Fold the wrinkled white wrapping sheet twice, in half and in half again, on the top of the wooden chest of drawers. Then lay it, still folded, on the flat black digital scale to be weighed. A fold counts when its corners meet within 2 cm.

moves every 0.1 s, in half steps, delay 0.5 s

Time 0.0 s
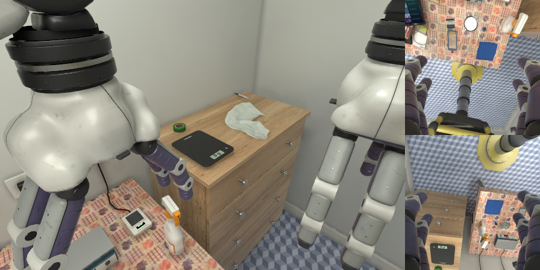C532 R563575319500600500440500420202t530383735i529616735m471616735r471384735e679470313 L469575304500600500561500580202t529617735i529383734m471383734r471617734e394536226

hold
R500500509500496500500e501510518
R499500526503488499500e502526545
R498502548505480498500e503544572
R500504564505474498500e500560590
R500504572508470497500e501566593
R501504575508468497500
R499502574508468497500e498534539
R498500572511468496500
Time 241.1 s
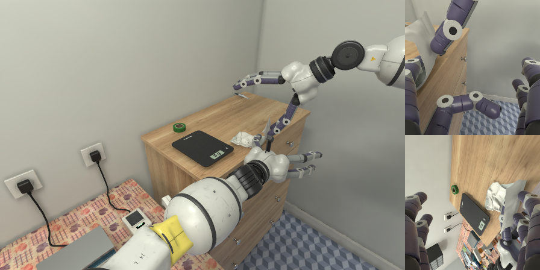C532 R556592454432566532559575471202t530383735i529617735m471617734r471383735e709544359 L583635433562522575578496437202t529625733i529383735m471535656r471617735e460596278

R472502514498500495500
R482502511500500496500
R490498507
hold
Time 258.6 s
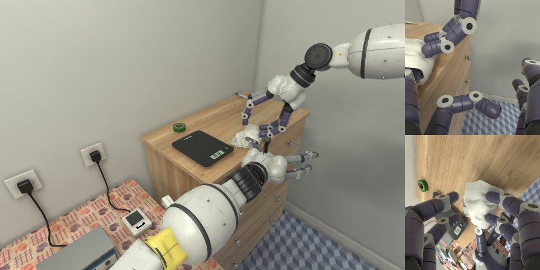C532 R557613455446583515580556477059t530458734i529542734m471543735r471458735e687524363 L579635433559522577580495440202t529625733i529385736m471535656r471617735e456604276

R499504502493490501500
R497504503493490501500 Li500506504
R498506504491492500500 Li500507503
R498504504491492500500 Li500506502
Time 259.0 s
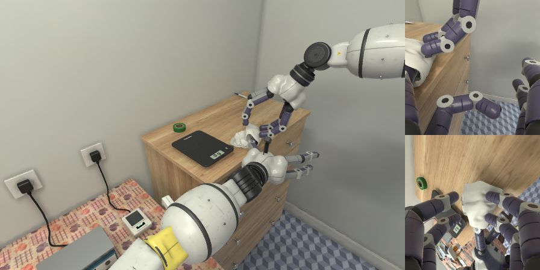C532 R557613455446584511581555478059t530458734i529542734m471543735r471458735e685526364 L580635432560522577580495440202t529625733i529380732m471535656r471617735e456603276

R499504502492490498500 Li500499499
R497502501492492498500m500501500 Li500495496
R497504503492492498500
R498506504492492498500 Li500495496
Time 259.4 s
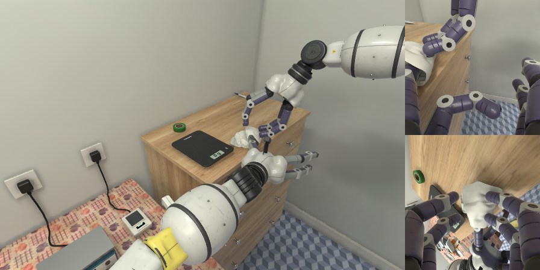C532 R556614455445583502582555482059t530458734i529542734m471542735r471458735e682530367 L579635433559522578580495440202t529625733i529383735m471535656r471617735e456604276

R498504505492492498500 Li500497498
R496504505492492498500 Li500498500
R497504503490492498500 Li500504503
R498506504491492496500 Li500505504
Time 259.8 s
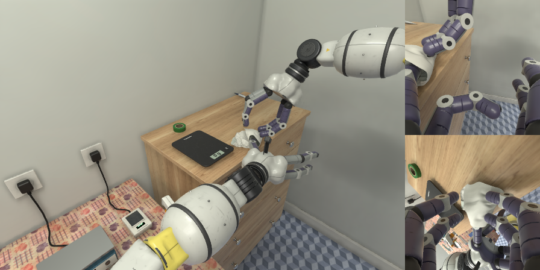C532 R556614455445583493583553484059t530458734i529542734m471542735r471458735e676532370 L579635433559522578580495440202t529625733i529383735m471535656r471617735e456604276

R496504505492492498500 Li500506504
R497504503494494499500i500501500 Li500506503
hold
Li500503500
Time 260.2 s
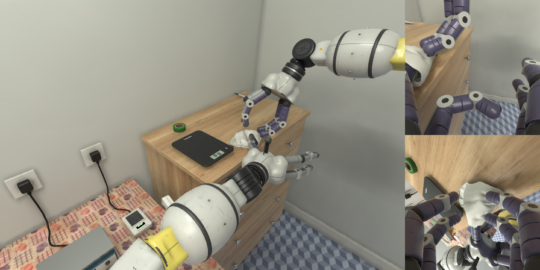C532 R556615455446583484584552486059t530458734i529542734m471543735r471458735e669535373 L580635432559522577580495440202t529625733i529381732m471535656r471617735e456603276

R500500500 Li500499498
Li500495497
Li500495497
hold
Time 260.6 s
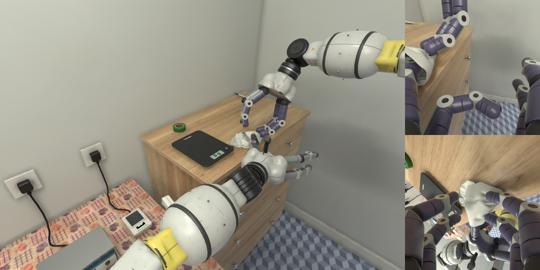C532 R555615455449582476586550488059t530458734i529542734m471543735r471458735e661538376 L579635433559522578580495441202t529625733i529384736m471535656r471617735e456604276

hold
Li500499500
Li500502502
Rt500501500i500500501r500501500 Li500505504
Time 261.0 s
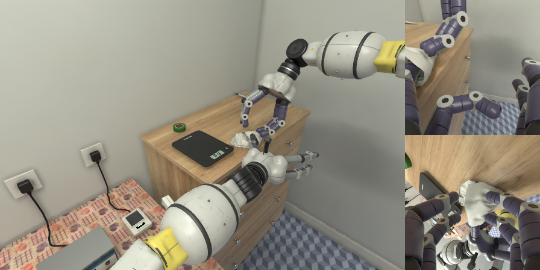C532 R555616455449582476586550488059t530458734i529543734m471543735r471458735e661538376 L579635433559522577580495440202t529625733i529383734m471535656r471617735e456604276

Rt500504502r500504501 Li500506504
Li500506503
Rt500505502r500504501
Rt500507501r500504501 Li500500499
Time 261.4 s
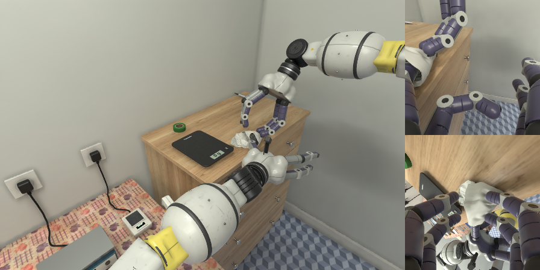C532 R555616455449582476586550488059t530458734i529543734m471543735r471458735e661538376 L580635432560522577580495440202t529625733i529381733m471535656r471617735e456603276

Rt500508500r500504501 Li500495496
Rt500509499r500504501
Rt500510499r500505500 Li500495496
Rt500510499r500506500 Li500496498
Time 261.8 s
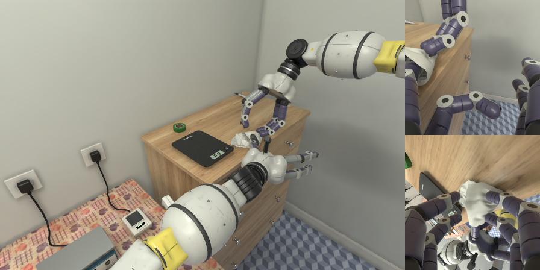C532 R555616455449582476586550488056t530461736i529542735m471543735r471461736e661538376 L579635433559522578580495440202t529625733i529385736m471535656r471617735e456604276

Rt500509499r500507499 Li500498500
Rr500507499 Li500505503
Rt500503499r500507499 Li500505504
Rr500507499 Li500506504
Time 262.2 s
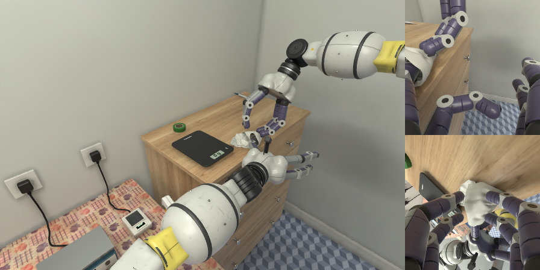C532 R555616455449582476586550488046t530471736i529543735m471543735r471465737e661538376 L580635432559522577580495440202t529625733i529382733m471535656r471617735e456604276

Rr500506499 Li500506503
Rr500506499
Li500504501
R500502500498500499500 Li500500499
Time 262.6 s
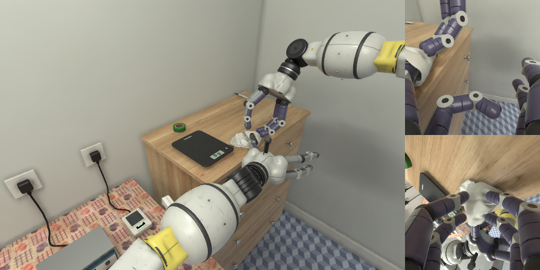C532 R555616455449582476586550488035t530482735i529542735m471543735r471473736e661538376 L579635432559522577580495440202t529625733i529382734m471535656r471617735e456603276

R499504502496498498500 Li500497497
R498506504493498497500 Li500495496
R496506505493498497500 Li500495497
R496508505493498497500
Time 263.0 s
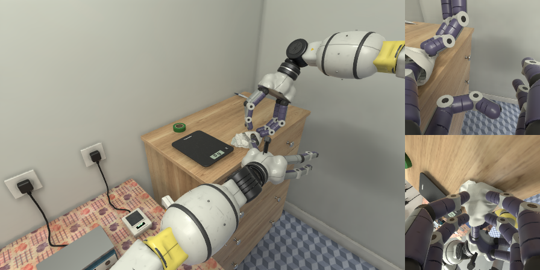C532 R555616455449582476586550488035t530482734i529542735m471543735r471481735e661538376 L579635433559522578580495440202t529625733i529385736m471535656r471617735e456604276

R497508503493498497500 Li500500501
R497508503493498497500 L498500499i500505504
L497494497
L494488489i500506504
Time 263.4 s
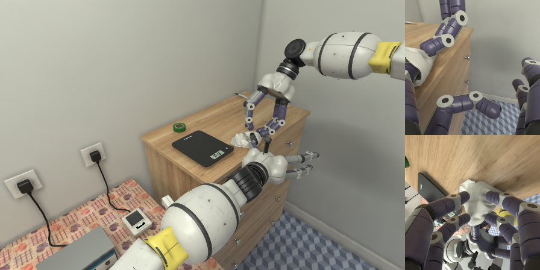C532 R555616456450582472587548487034t530482734i529542735m471543735r471482735e657539377 L580635432559522577580495440202t529625733i529382733m471535656r471617735e456604276

L488488473i500501501e466504487
L481490460i500498499
Ri500501500 L478490457i500497498
L481488456
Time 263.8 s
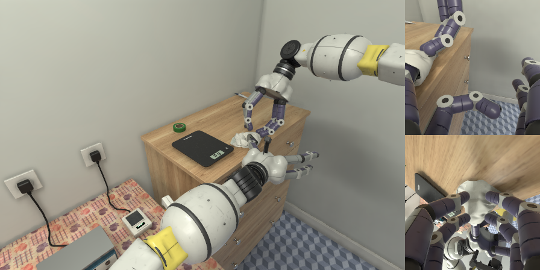C532 R555617456452582468588546485034t530482734i529542735m471543735r471482735e650542379 L579635432559523577580495440202t529625733i529383735m471535656r471617735e456603276

L484490458
L485490460i500499499
L486486458
R498502499501500498500 L487486457
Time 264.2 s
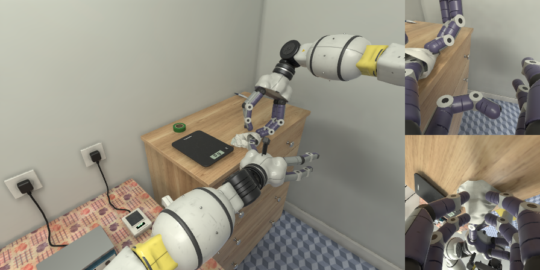C532 R555617456452582468588546486034t530482734i529542735m471543735r471482735e649543379 L576632426559523578580494441202t529625733i529385736m471535656r471617735e450606273

R496502498503500497500 L489484457
R496504498505500494500 L491484461
R497506497507500490500 L494488469
R494508495510500487500 L497492479
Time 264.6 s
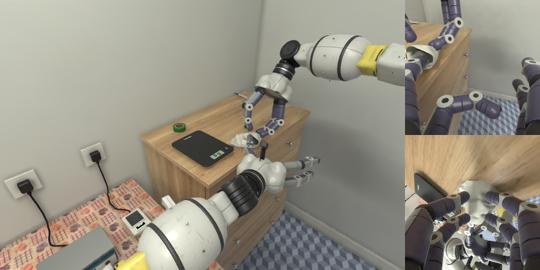C532 R555617456452582468588546486034t530482734i529541735m471543735r471482735e649543379 L572629415559523578580494441202t529625733i529384735m471535656r471617735e439612266

R494510495513502486500 L498496490
R495508496513500486500
R495510498510500487500
R495510498510500487500
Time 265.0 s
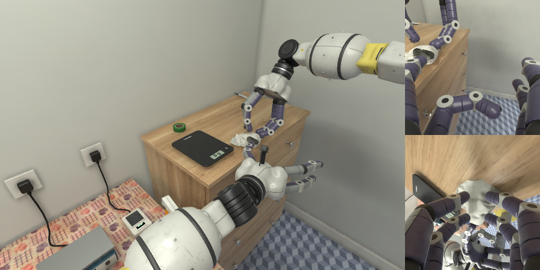C532 R554618456455584470589543487034t530482734i529541735m471543734r471482735e649541379 L570626407559523577580493441202t529625733i529383734m471535656r471617735e434615263

R495510498510500487500
R495510496509500489500
R496508498507500494500
Rm500501501
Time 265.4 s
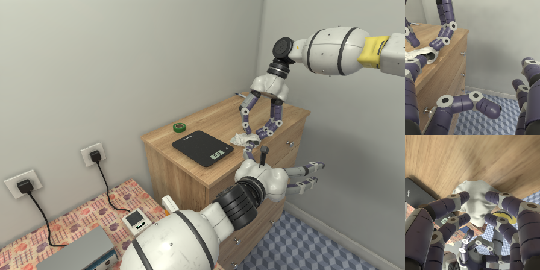C532 R554620455464591477593534490033t530482734i529541735m471542734r471482735e648535377 L569626405559523577580493440202t529625733i529383734m471535656r471617735e432615262

hold
hold
hold
R497504501502500496500
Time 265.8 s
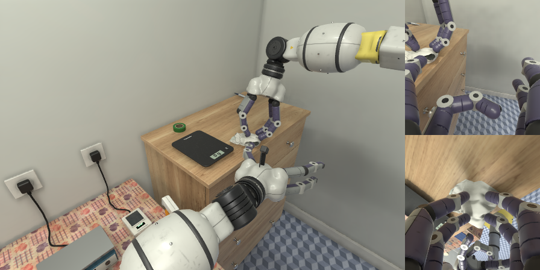C532 R553621455473595483596526491033t530482734i529541735m471541734r471482735e646529375 L569626405560523577580493440202t529625733i529383734m471535656r471617735e432615262

R496506500502498490500
R494508499502498486500
R496510500502498486500e462502500
R494510499502498486500m500501500e473516505 L500500500
R496512498502498486500e482528511
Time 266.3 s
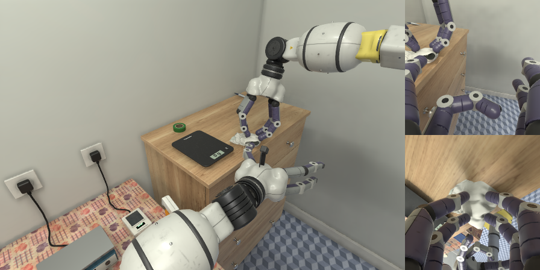C532 R553622455473595484596526492033t530482734i529541735m471541734r471482735e646529375 L569626405560523577580493440202t529625733i529383734m471535656r471617735e432615262

R495512498502498486500e485534513
R496514498504498486500e487536514
R496514500506500487500e492524507
R498514499507500490500
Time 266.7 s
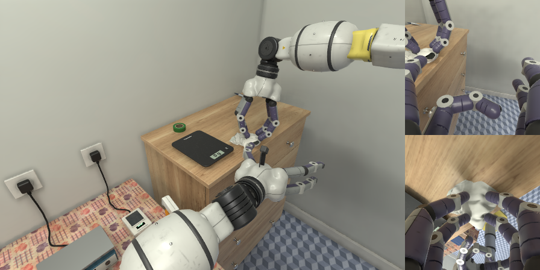C532 R552623455482597485598517493034t530482734i529542735m471541734r471482735e639528374 L569626405560523577580493440202t529625733i529383734m471535656r471617735e432615262

R498512499510500493500e512496499
R499512497512500497500
R501514498513498500500
R502514496513498500500
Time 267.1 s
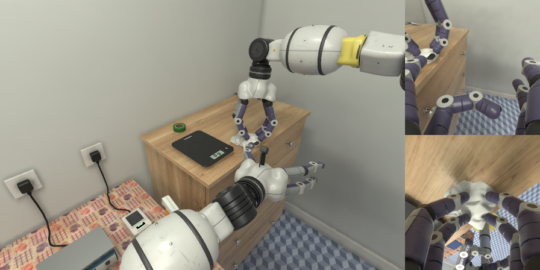C532 R552624454493599487600506495033t530482734i529541735m471541734r471482735e635534377 L569626405559523577580493440202t529625733i529383734m471535656r471617735e432615262

R501514498511498501500
R502512501
hold
hold
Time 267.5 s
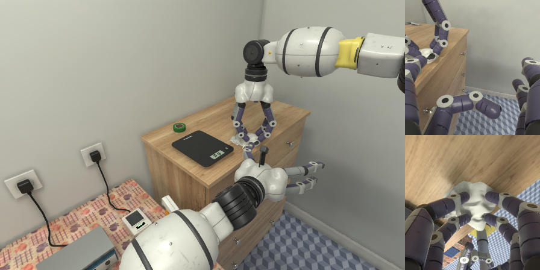C532 R552625454499600493600501494033t530482734i529541735m471541734r471483734e636534377 L569625405560523577580493440202t529625733i529383734m471535656r471617735e431615262

hold
Ri500509501m500509501
hold
Ri500509501m500509501
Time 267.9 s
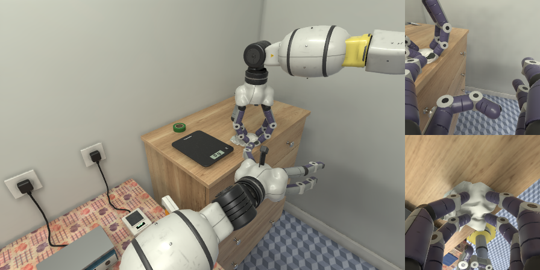C532 R552626454500600500600500496034t530482734i529542735m471542734r471483734e639531376 L569626405560522577580493440202t529625733i529383734m471535656r471617735e431615262

Ri500509501m500509501
Ri500509501m500509501
Ri500509501m500509501
Ri500509501m500509501
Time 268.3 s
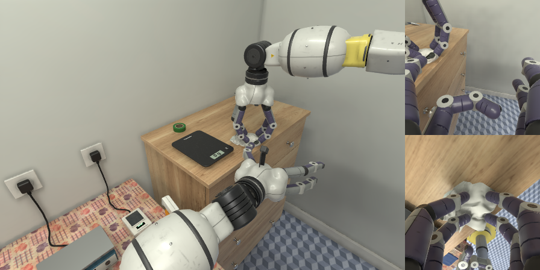C532 R552626454499600500600501496034t530482734i529543735m471543734r471483734e640531376 L569626405560523577580493440202t529625733i529383734m471535656r471617735e432615262

Ri500509501m500509500
Ri500509501m500509500
Ri500509501m500509500
Ri500509501m500509500
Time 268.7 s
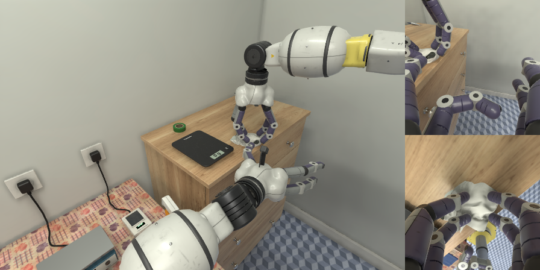C532 R552626454499600500600501496039t530482734i529547735m471554735r471485733e640531376 L569626405560523577580493440202t529625733i529383734m471535656r471617735e432615262

Ri500509501m500509500
Ri500509501m500509500 L501500503
Ri500509501m500509499 L510494511503498499500
Ri500509501m500509499 L520488523503496497500e530518511
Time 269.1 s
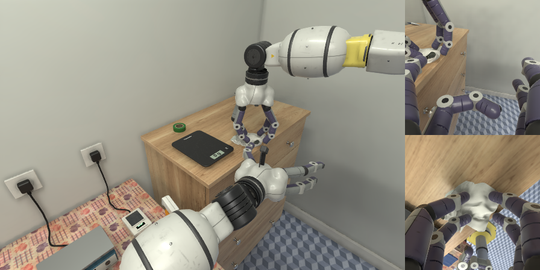C532 R552626454499600500600501496041t530483734i529549735m471565736r471485733e640531376 L569626405560523577580493440202t529625733i529383734m471535656r471617735e432615262

Ri500509501m500509499 L530486536506494496500
Rm500509499 L532488545506492496500
Ri500509501m500508499 L535494553
Rm500507499 L531502558503496499500
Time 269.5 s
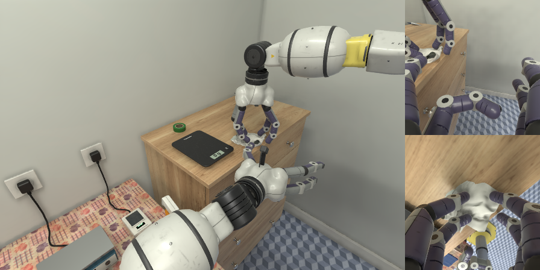C532 R552626454499600501600501496043t530482734i529551735m471576736r471486733e640531376 L569626405560523577580493440202t529625733i529383734m471535656r471617735e432615262

Ri500509501m500505500 L526506563
Ri500509500m500504500 L525510562
Rm500503500 L523518555e555488523
Ri500509500m500502500 L521530549
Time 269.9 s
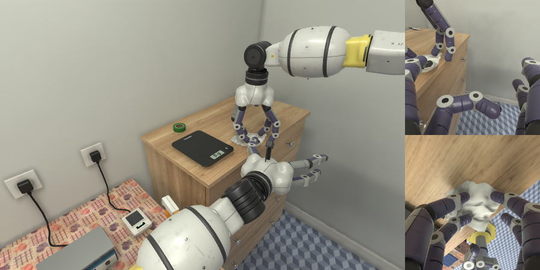C532 R552626454500600501600500496045t530482734i529553735m471586735r471486733e640531376 L575622413558519580582493442202t529625733i529383734m471535656r471617735e441619265

Ri500509500 L513536530
L504536511
Ri500509500 L499528502
Ri500509500 L500520500
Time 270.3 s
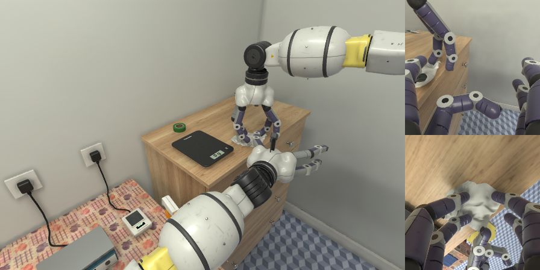C532 R552626454500600500600500496048t530482734i529556735m471594735r471486733e640531376 L581623426557518580582493443202t529625733i529383734m471535656r471617735e453614272

Ri500509500 L502516501
Ri500509500 L500518500
Ri500509500 L500520500
Ri500509500 L499520502
